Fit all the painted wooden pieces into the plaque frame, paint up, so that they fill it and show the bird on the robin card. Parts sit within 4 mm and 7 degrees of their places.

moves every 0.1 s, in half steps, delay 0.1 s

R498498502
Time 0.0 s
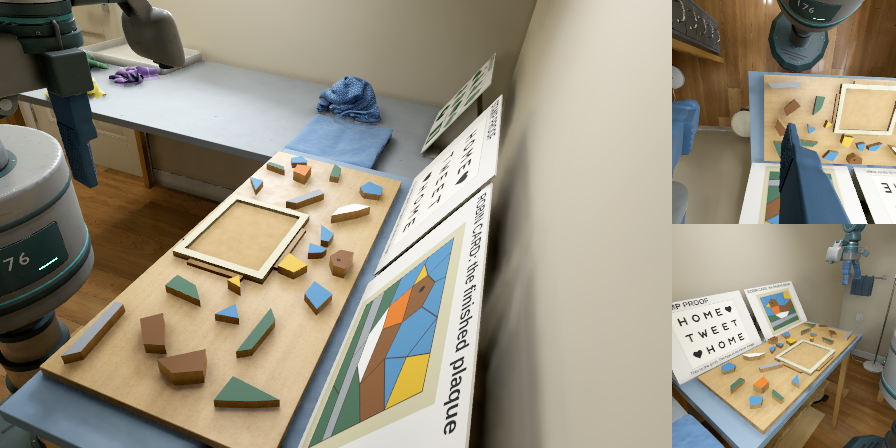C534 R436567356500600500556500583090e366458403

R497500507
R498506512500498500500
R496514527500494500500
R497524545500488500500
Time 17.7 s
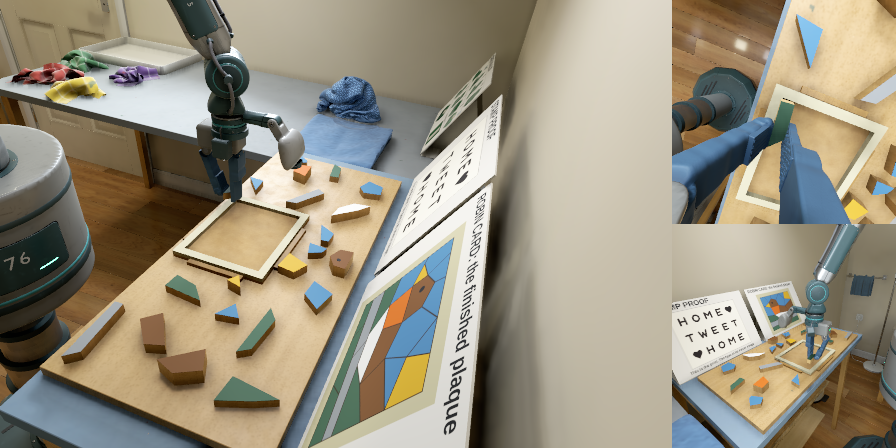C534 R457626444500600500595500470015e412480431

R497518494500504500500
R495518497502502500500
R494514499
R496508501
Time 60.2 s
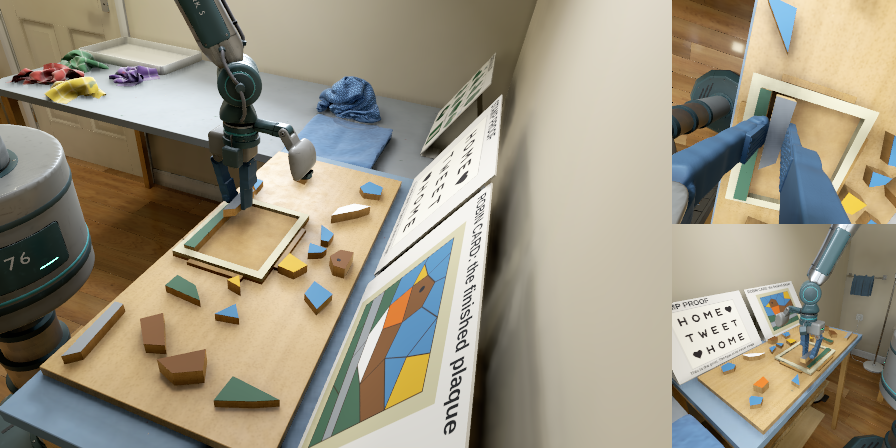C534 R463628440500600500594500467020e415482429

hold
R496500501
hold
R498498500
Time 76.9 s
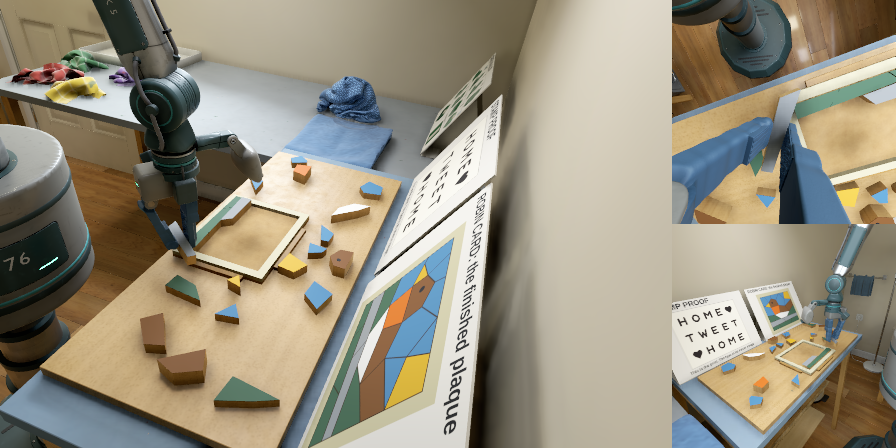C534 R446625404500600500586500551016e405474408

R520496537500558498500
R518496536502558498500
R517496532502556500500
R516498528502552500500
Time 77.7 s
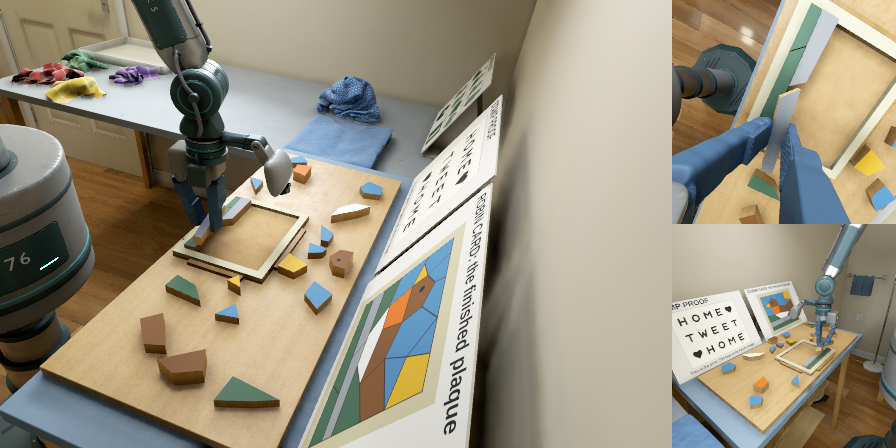C534 R454624417500600500597500477016e409476416

R506502511500518500500
R503508508502510500500
R499512504502506500500
R498514500
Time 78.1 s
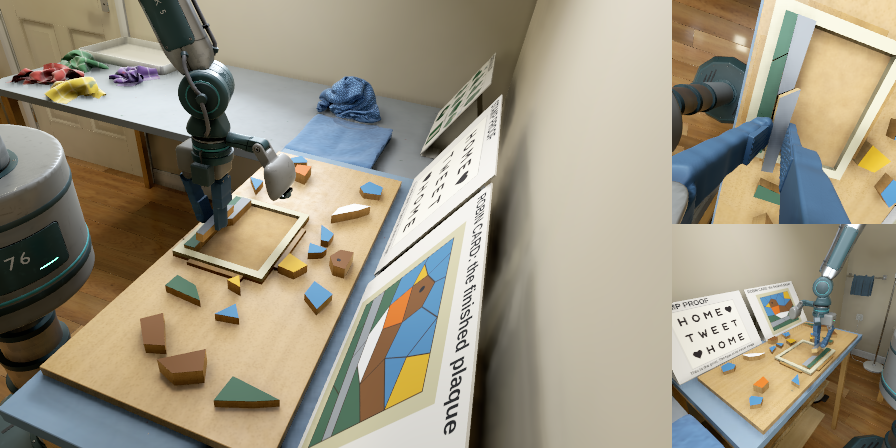C534 R455626419500600500595500468016e410477417

R498510500
R498504498
hold
hold
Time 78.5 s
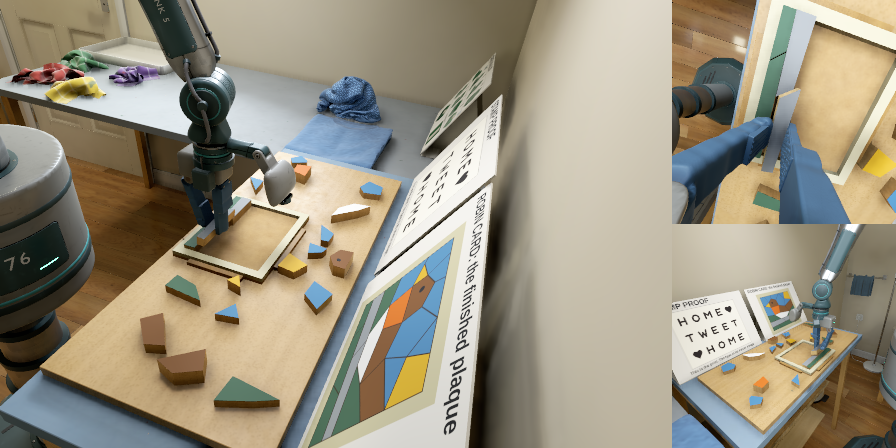C534 R456628419500600501594500467016e412479417

hold
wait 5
R498498498498502500500
R499498496498502498500
R500500498
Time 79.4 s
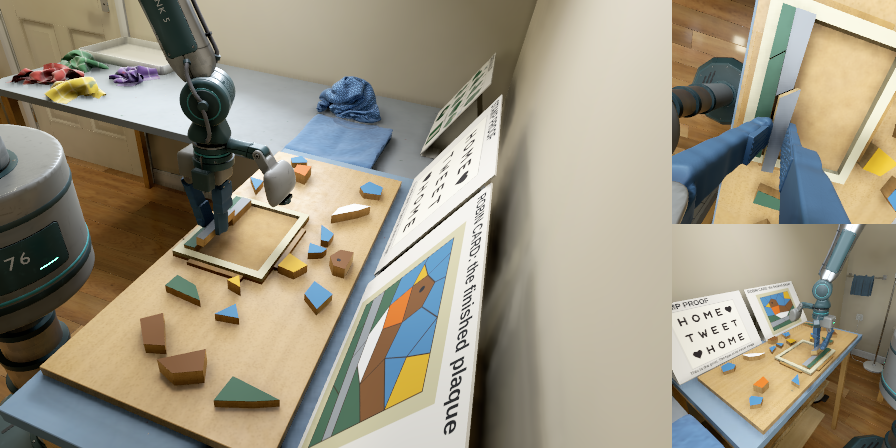C534 R456628419500600500594500466016e412479417

R500504498
R500508498
R500508498
R498508500
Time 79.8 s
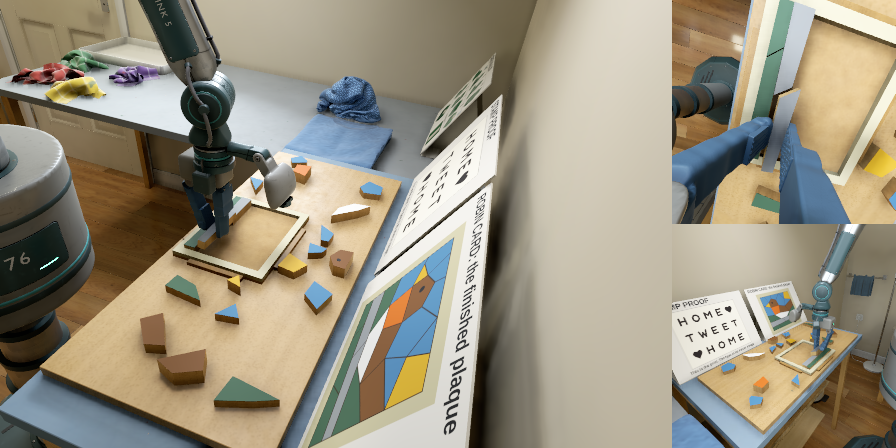C534 R456630419500600500594500466016e414479417

R498508500
R496506501
R496502501
R494500501
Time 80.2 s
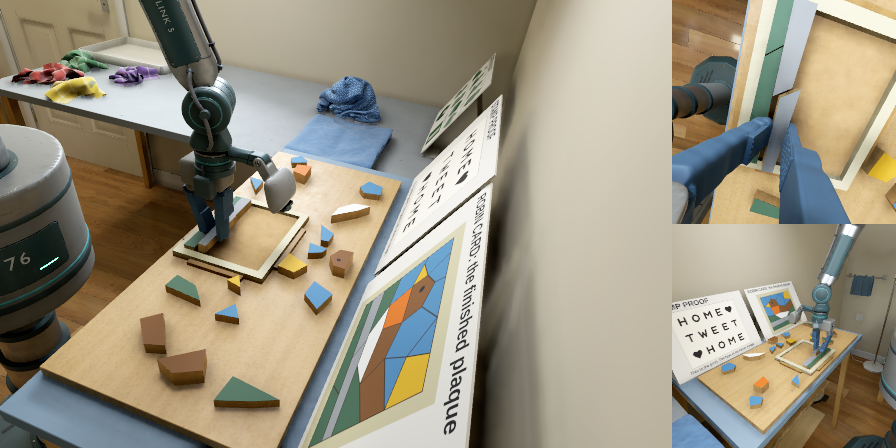C534 R456632419500600499594500466016e415481417

hold
R494498499
R494498499
R494498499
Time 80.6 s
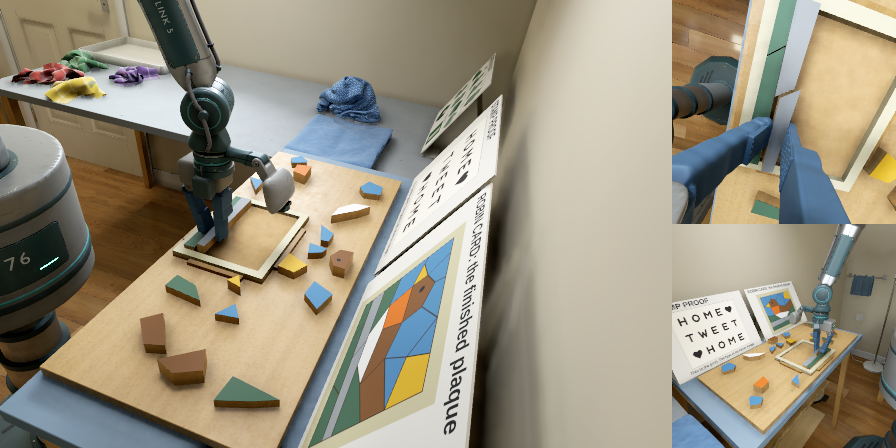C534 R455632419500600500594499466016e415481417

R494498501
R494498501
hold
R496496499
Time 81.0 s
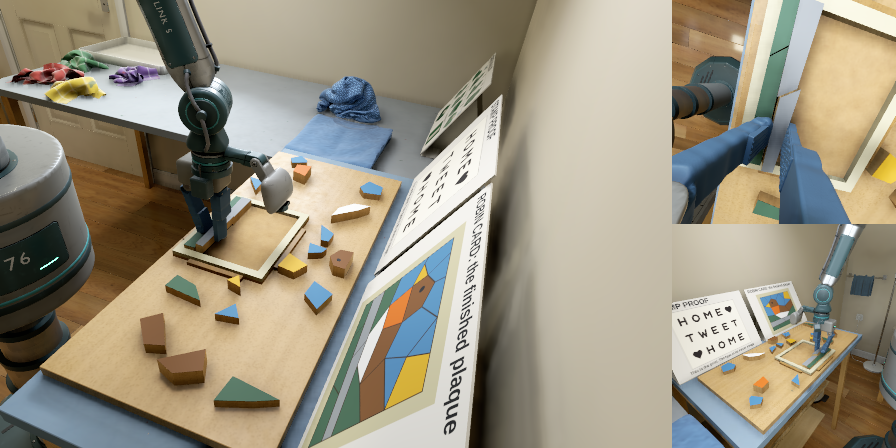C534 R455632419500600499594499466016e415481417

R496496499
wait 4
R496498501
hold
R496498501
hold
hold
hold
R496498501500500500505
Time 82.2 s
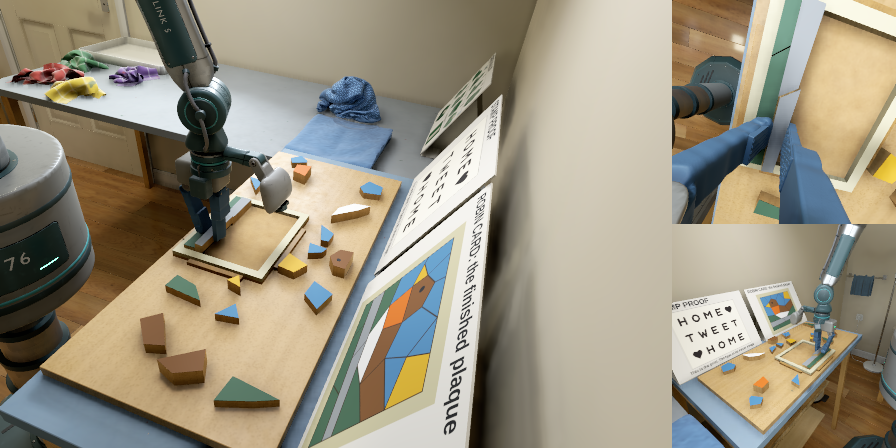C534 R454632419500600499594499466016e415481418

hold
hold
hold
hold
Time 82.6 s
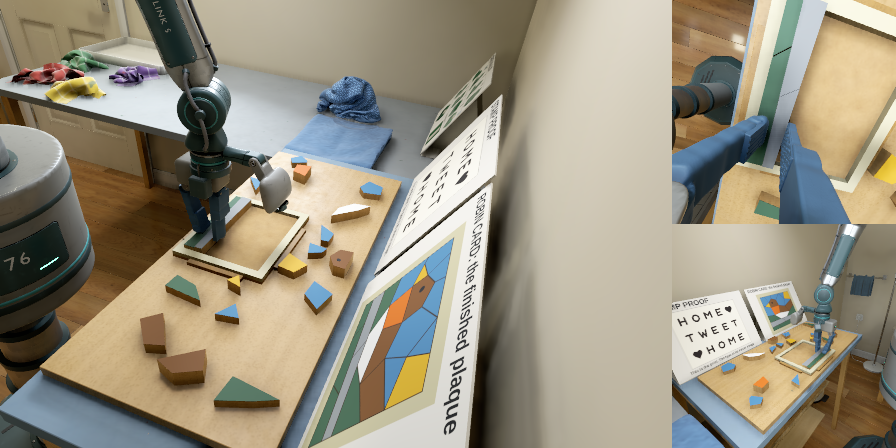C534 R454632419500600499594500467021e415481418

hold
R500496498
R500492498
R500484500
R498476500
R498472500
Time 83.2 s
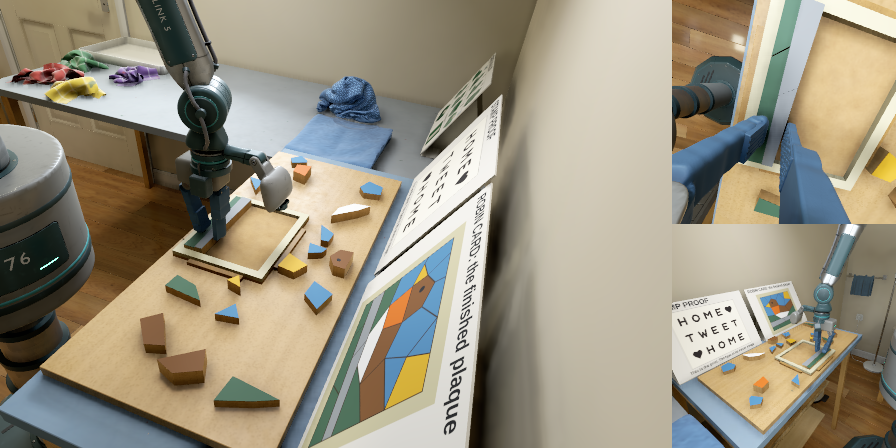C534 R454630419500600499594500466021e413479417

R498476500
R498482500
hold
R498494500
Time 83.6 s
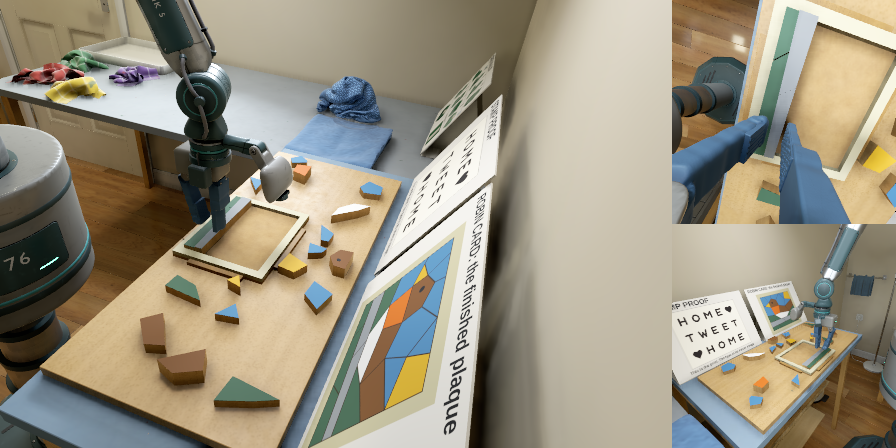C534 R455626419500600499594499466021e411477417

hold
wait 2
R495490497
R495484495500498500517
R495480491500492500500
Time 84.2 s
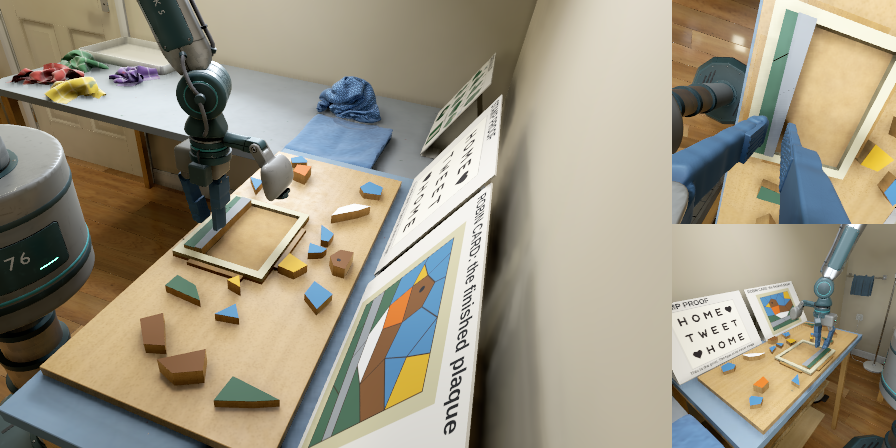C534 R454625419500600499594500467021e409476417

R496482488500486500500
R496486484500480500500
R493494481500474500500
R490498475500466500500
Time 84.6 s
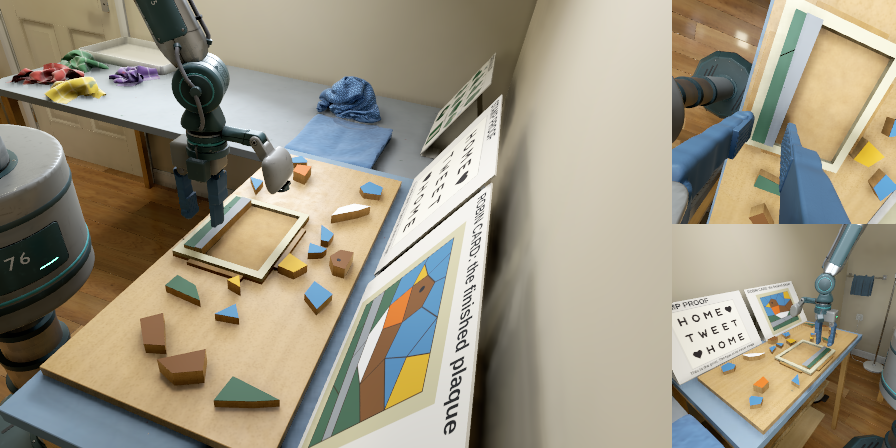C534 R454622416500600499598500478038e407475415

R490498471500462500500
R491496469500462500500
R491496469500462500500
R492496471500462500500
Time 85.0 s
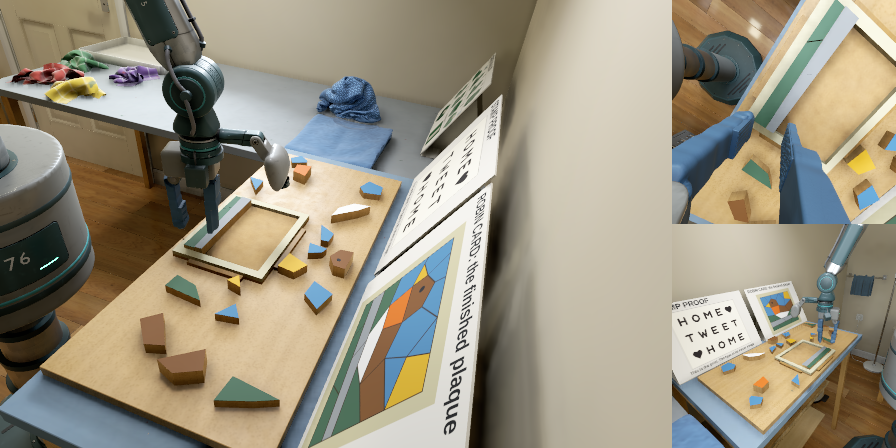C534 R453622411500600500600500502038e407474413

R492496471500462500500
R493496469500462500500
R493498467500460500500
R493498467500460500500
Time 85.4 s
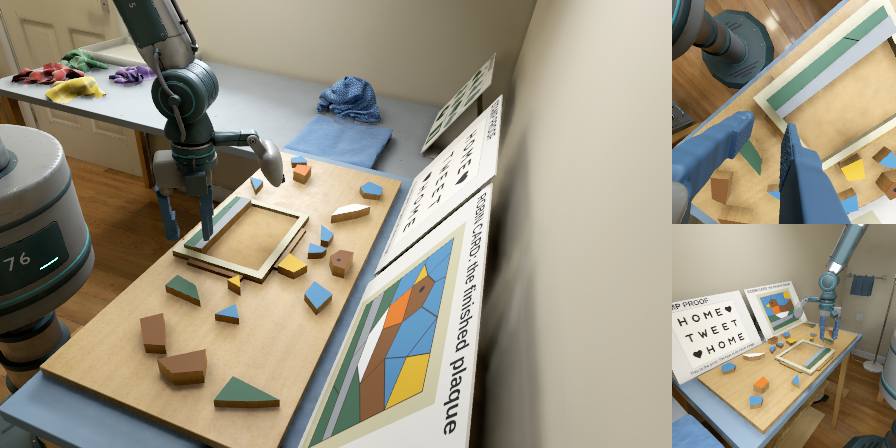C534 R451622404500600500594500533038e406474408

R493498467500462500500
R491498469500462500500
R492500471498462500500
R490498471498462500500
